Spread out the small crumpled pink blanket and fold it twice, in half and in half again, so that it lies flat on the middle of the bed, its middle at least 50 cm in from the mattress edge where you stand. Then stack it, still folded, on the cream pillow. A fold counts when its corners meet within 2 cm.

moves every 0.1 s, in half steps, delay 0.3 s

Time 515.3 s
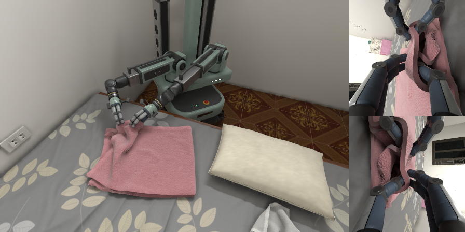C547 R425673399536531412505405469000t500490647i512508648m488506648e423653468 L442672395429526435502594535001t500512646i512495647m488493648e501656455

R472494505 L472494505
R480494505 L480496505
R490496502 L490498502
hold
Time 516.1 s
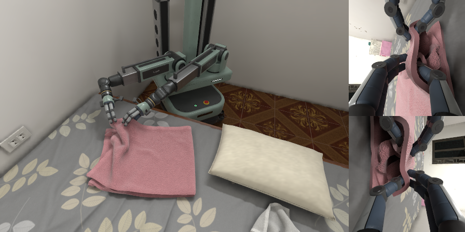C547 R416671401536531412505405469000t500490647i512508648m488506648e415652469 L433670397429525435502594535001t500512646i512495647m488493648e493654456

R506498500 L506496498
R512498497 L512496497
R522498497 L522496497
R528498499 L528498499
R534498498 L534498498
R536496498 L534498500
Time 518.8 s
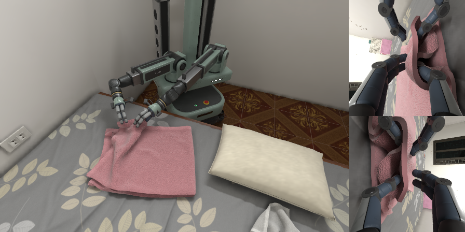C547 R431673399535533412504406466023t500479646i512520646m488520646e428653469 L448671396429525435502594535001t500512646i512495647m488492648e506655456

R486510533519508485500t500498500i500502500m500502500
R489510531519510481500
R493512526517512479500i500502500 L502498500
R497512522515512479500m500501500
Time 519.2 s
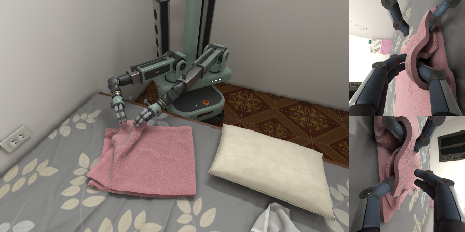C547 R428675403534539415495410457031t500475646i512523646m488524646e427651471 L449671396429525435502594535001t500512646i512495647m488492648e506655456

R499512520515512479500
L502498500
hold
R500500502
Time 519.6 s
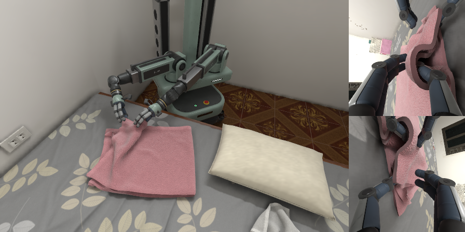C547 R427677407534543416483415450033t500474646i512525646m488524646e427651473 L449672396429525435502594535001t500512646i512495647m488492648e507655456

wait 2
R502496500500500500500
R500496494500498502500
R495492484498496506500
R489490475494494510500
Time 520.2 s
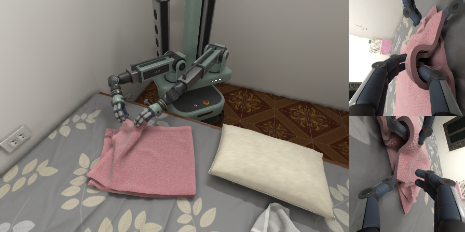C547 R427678409533544417478418448034t500474646i512525647m488525646e427651474 L449672396429525435502594535001t500512646i512495647m488492648e507655456

R486490469495494514500
R486490467495494514500
R488492467495494512500
R488494467495494512500
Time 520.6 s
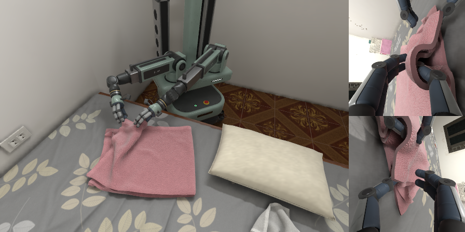C547 R425677405534544417483416449034t500474646i512525647m488525646e425651471 L449672396429525435502594535001t500512646i512495647m488492648e507655456

R488496467494494510500
R485496473496496508500
R479498483
R472498491
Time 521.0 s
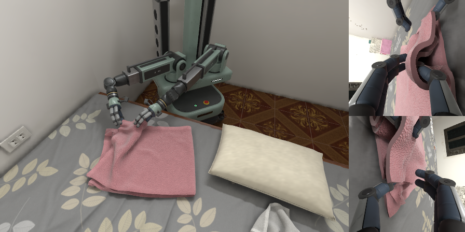C547 R423676399534544417491413451034t500474646i512525647m488525646e422650466 L449672396429525435502594535001t500512646i512495647m488492648e507655456

R468500496
R468500498
R468500498
R474498505
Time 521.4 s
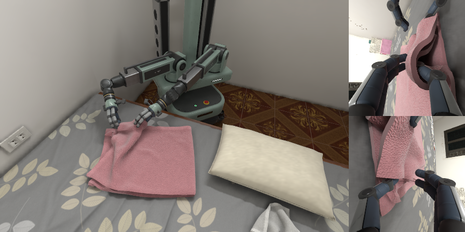C547 R419676397534544417493413451034t500474646i512525647m488525646e419650463 L449672396429525435502594535001t500512646i512495647m488492648e507655456

R485496519
R496494534
R500494542
R510496544502500498500
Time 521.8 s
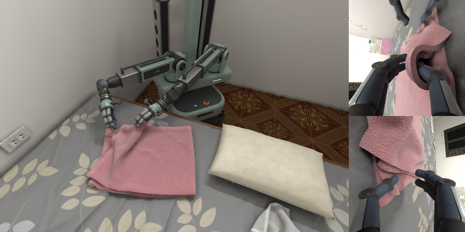C547 R414677398534544417493413451034t500474646i512525647m488525646e414650463 L449672396429525435502594535001t500512646i512495647m488493648e507655456

R526496545504502494500
R538498546506506490500
R546498548505508488500
R540498538503506488500
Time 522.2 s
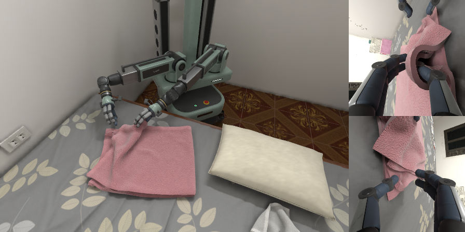C547 R415676405534544417492413451034t500474646i512525647m488525646e415650470 L449672396429525435502594535001t500512646i512495647m488492648e507655456

R527498523
hold
hold
R500498500502500500500
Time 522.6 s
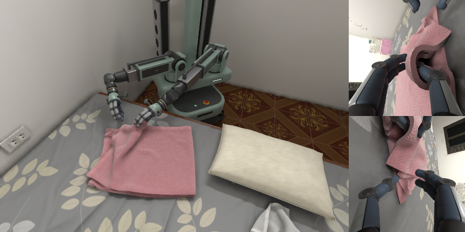C547 R421676411533544416485415449034t500474646i512525647m488525646e421650476 L449672396429525435502594535001t500512646i512495647m488492648e507655456

hold
hold
L498488498
L494480496
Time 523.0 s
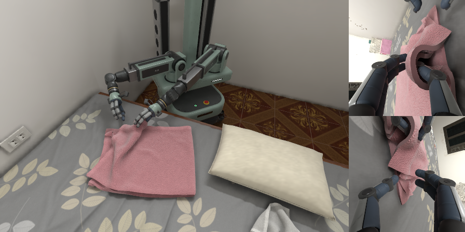C547 R422676412534544417484416449034t500474646i512525647m488525646e422650476 L449672396429525435502594535001t500512646i512495647m488492648e507655456

L490472494
L488470495
L486472495
L482472497
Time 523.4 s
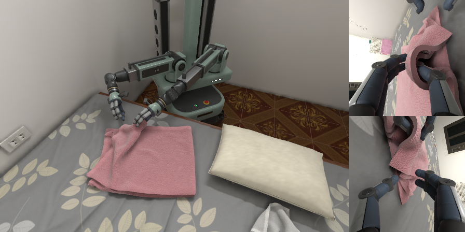C547 R422676412534544417484416449034t500474646i512525647m488525646e422650476 L448670395429525435502594535001t500512646i512495647m488492648e506654456

L478472497
L478474497
L486482497
L494490498
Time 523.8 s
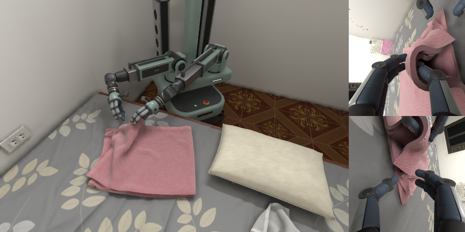C547 R422676412534544417484416449034t500474646i512525647m488525646e422650476 L445665394429525435502594535001t500512646i512495647m488492648e504651455

hold
hold
hold
R510500498504502494500t500497500i500503500m500503500
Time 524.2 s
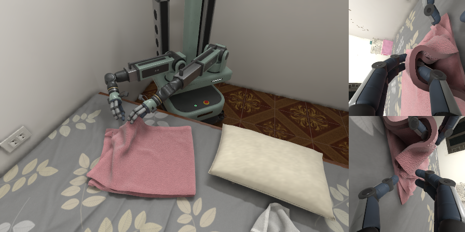C547 R422676412534544417484416449034t500474646i512525647m488525646e422650476 L443663394429526435502594535001t500512646i512495647m488493648e501648454

R518506495507504488500t500494500i500505500m500506500
R524510493509506484500i500505500
R526510491511506483500t500495500i500505500m500505500
R526510491511506483500t500496500i500505500m500504500
R525510489511506483500t500495500i500506500m500505500
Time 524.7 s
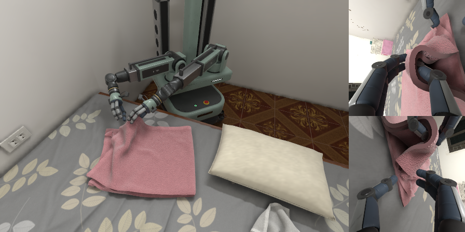C547 R424677411535545418478418446042t500470646i512529647m488529646e424651476 L443663394429525435502594535001t500512646i512495647m488493648e501648454

R525508485509508486500t500495500m500505500
R523504479507508486500t500495500i500505500m500505500
R523500473507508488500t500495500i500505500m500505500
R523500471505506488500t500495500i500505500m500506500
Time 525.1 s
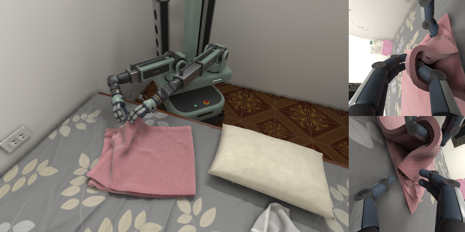C547 R428680409536547419468425442053t500465646i512535647m488534646e427651473 L443663394429525435502594535001t500512646i512495647m488493648e501648454

R523498471505506488500t500495500i500505500m500505500
R521498471505508488500t500496500i500504500m500504500
R516496467502506492500
R510492463498502494500t500498500i500502500m500502500
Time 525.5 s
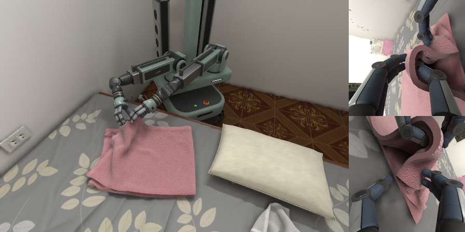C547 R432680405536547419461429441062t500460646i512539647m488539646e429652471 L443663394429525435502594535001t500512646i512495647m488493648e501648454

R506490460496500496500
R502488458494500498500
R500482460494500500500
R496478464494498502500t500501500i500500501m500499500
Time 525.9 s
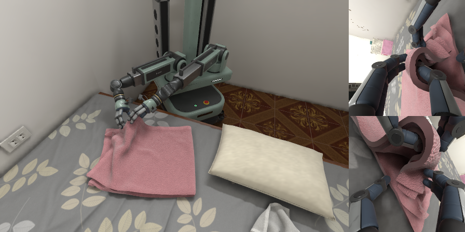C547 R434679398537545419456432442069t500456646i512542647m488542646e430652465 L443663394429525435502594535001t500512646i512495647m488493648e501648454

R494474468492498502500i500500501
R493472470492498502500i500499500
R491472480488496509500t500504500i500497499m500497500 L502500500
R488470493485494515500t500505500i500496499m500495500 L502502500
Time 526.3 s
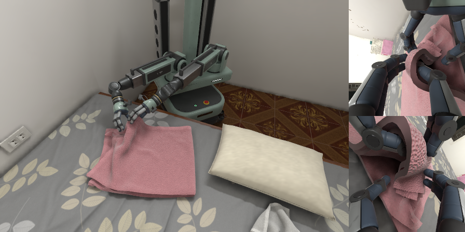C547 R434677393537543418456430444069t500456646i512543647m488542646e430651461 L443663394429525435502594535001t500512646i512495647m488493648e501648454

R484470503481492519500t500501500i500499500m500499500 L502504500
R482470507481492521500t500504500i500496500m500496500 L502504500
R484474509483492521500t500504500i500495500m500495500 L504506500
R486478511483492521500t500503500i500498500m500498500 L504506500
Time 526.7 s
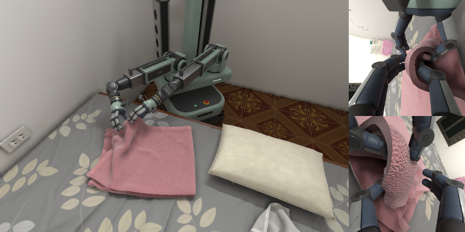C547 R432672389537539416462424448062t500460646i512540646m488539646e428649458 L443663394429525435502594535001t500512646i512495647m488493648e501648454

R488482511483492521500t500507499i500495500m500495500 L504506500
R488484511485494523500t500505500i500495500m500495500 L504506500
R488484511485494523500t500505500 L504506500
R488486511485494521500t500504500i500495500m500495500 L502504500
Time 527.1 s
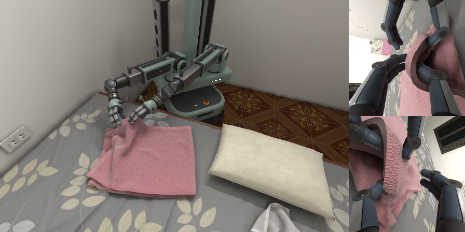C547 R429668391537534413476414456055t500464646i512536647m488536646e425648461 L443665394429525435502594535001t500512646i512495647m488493648e501650454

R492490508i500498500m500498500 L502502500
R496494504494498508500t500507498i500495499m500495499
Rt500502500i500498500m500498500
Rt500499500i500499500m500499500
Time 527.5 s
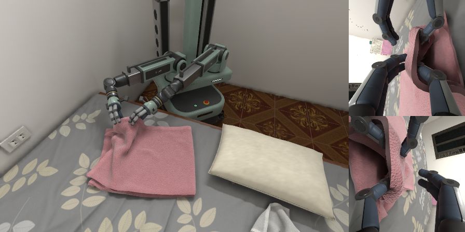C547 R427666393536531412487408462045t500469645i512531647m488531647e424648463 L443666394429525435502594535001t500512646i512495647m488493648e502650454

hold
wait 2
R498498506500498502500t500502500i500499500m500499500
R497498512498498506500i500498500m500498500
R493498516496496508500t500503500i500497500m500497500
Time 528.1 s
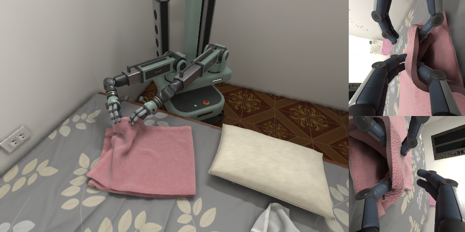C547 R426666393535531412489408463042t500470645i512529646m488529646e424648463 L443666394429525435502594535001t500512646i512495647m488493648e502651454

R493498516494496510500m500498500
R489498513496496510500t500502500i500498500m500498500
R486498511496496510500t500503500i500498500m500498500
R484496507496496510500i500498500
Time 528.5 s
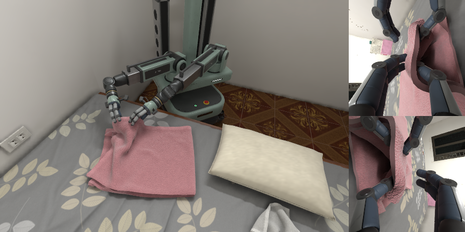C547 R425666395536531412494407465037t500472645i512526646m488526646e423648465 L443666394429525435502594535001t500512646i512495647m488493648e502651454

R484496505496496510500t500503500i500498500m500498500
R490496502496498508500t500499500i500501500m500501500
R496498502t500503500i500498500m500498500
Rt500499500i500500501m500500501
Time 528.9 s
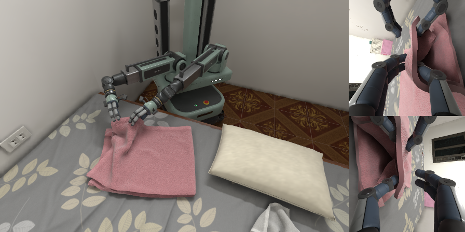C547 R423666397536531412500406467032t500475645i512524646m488525646e420648466 L443666394429525435502594535001t500512646i512495647m488493648e502651454

R500498500i500499500m500499500
hold
hold
hold
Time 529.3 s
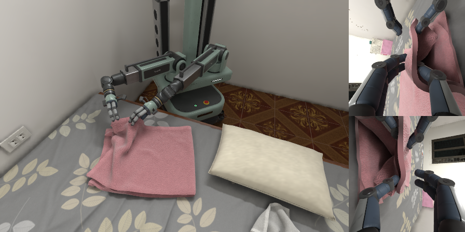C547 R422666397536531412502405468032t500475645i512524647m488524647e420648466 L443666394429525435502594535001t500512646i512495647m488493648e502651454

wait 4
R502500502t500504500i500496500m500496500
R502502502500500502500
R502504504i500496500m500496500
R502504504t500504500i500496500m500496500
R500504504500500502500t500504500i500496500m500496500
R500502504498498502500t500504500i500496500m500496500
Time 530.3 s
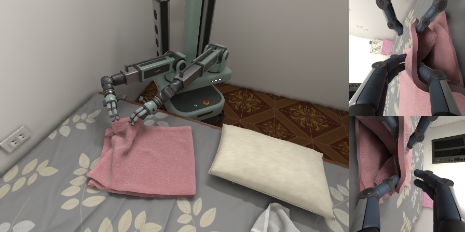C547 R422666397536531412502405468026t500478645i512521646m488521646e420648466 L443666394429525435502594535001t500512646i512495647m488493648e502651454

R500502502t500504500i500496500m500496500
R502504502t500504500i500496500m500496500
R502504502500500502500t500504500i500496500m500496500
R502504504t500504500i500496500m500496500
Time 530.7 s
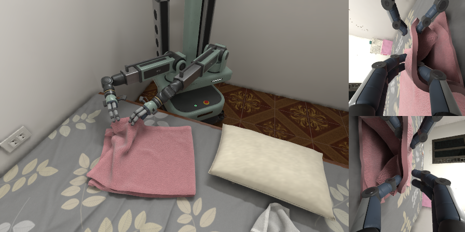C547 R422667398536531412503405468018t500482645i512516646m488516646e420649467 L443666394429525435502594535001t500512646i512495647m488493648e502651454

R500504504500500504500t500504500i500496500m500496500
R500504504t500504500i500495500m500496500
Rt500504500i500495500m500496500
Rt500504500i500495500m500495500
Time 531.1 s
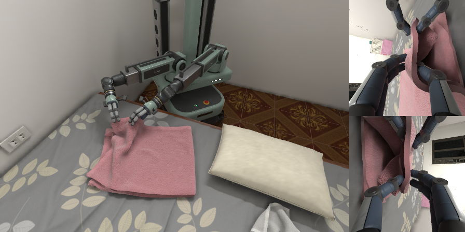C547 R422668398536531412504405468010t500486645i512513646m488513646e420650467 L443666394429525435502594535001t500512646i512495647m488493648e502651454

Rt500505500i500495500m500495500
R502498500t500505500i500494500m500501500
Rt500506499i500493499
Rt500502499i500492499
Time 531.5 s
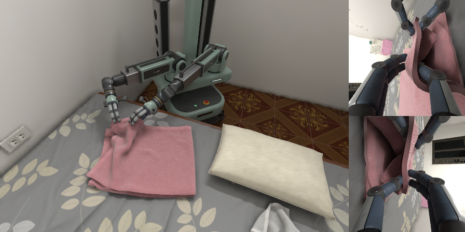C547 R422669399535531412505405468003t500489646i512509647m488509647e420650467 L443666394429525435502594535001t500512646i512495647m488493648e502651454

Rt500506497i500494497m500494498
Rt500509495i500492495m500490497
Rt500513494i500491494m500489496
Rm500491497
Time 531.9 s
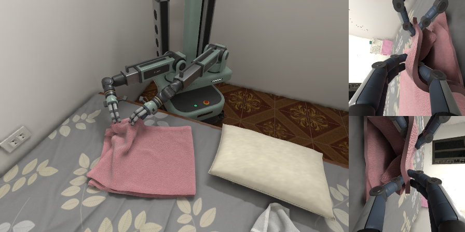C547 R422669398535531412505405468001t500490647i512507649m488510647e420650467 L443666394429525435502594535001t500512646i512495647m488493648e502651454

hold
Rt500511495i500491496 Lt500472484i500519490m500523488
R500496500 L500500500t500483491i500509494m500513493
Lt500499498i500495499m500498498
L500500498t500504499i500490500m500493499
R500496500 Lt500507500i500488501m500490499
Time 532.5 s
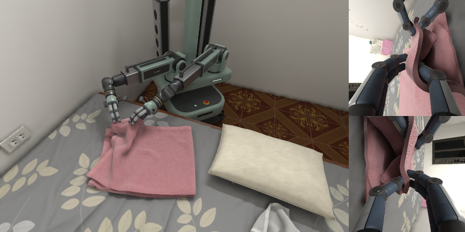C547 R422669398535531412505405468000t500491646i512506647m488507647e420650467 L443666394429525435502594535001t500512646i512495647m488492648e501651454

L500496498t500508500i500489501m500490499
R500496500 L500496498t500509500m500492500
R500496500 L500496498m500496500
R496494500 L496498498i500497500m500497501
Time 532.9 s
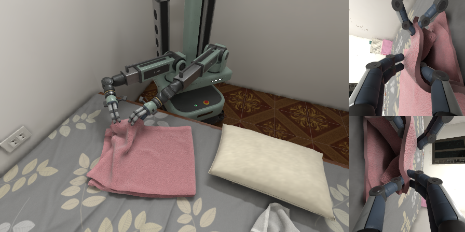C547 R422669398535531412505405468000t500491646i512506647m488506647e420650467 L443666394429525435502594535017t500518646i512483647m488484646e501651454

R488494501 L490502498t500501500m500498500
R484494501 L482506499t500501500i500497500m500497500
R480494501 L480508499
R480494501 L478508499t500502500i500497500m500496500
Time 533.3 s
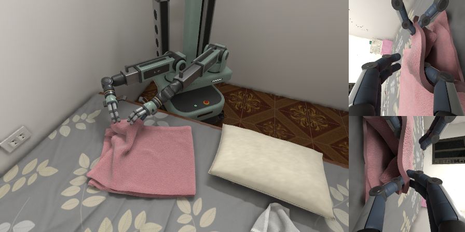C547 R421668398535531412505405468000t500491646i512506647m488506647e419650467 L442666393429525435502594535028t500524645i512479647m488479647e500651453

R480494501 L478508499
R480496501 L478508499t500502500i500498500
R480496501 L478508499
R482496501 L478506499m500499500
